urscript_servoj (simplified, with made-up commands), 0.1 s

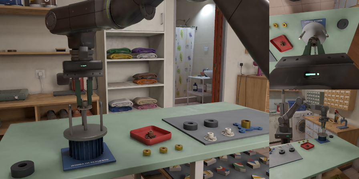R joints -55 52 39 0 89 34, 503 510 180, 0 0 -100, -36 93 0, 20. Torso joints 430. Camera -165 350 318, 99 1 -16, 1 -100 -1
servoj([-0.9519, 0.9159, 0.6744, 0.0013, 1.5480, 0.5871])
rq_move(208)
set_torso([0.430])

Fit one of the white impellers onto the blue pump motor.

servoj([-0.9507, 0.9194, 0.6791, 0.0014, 1.5391, 0.5860])
rq_move(220)
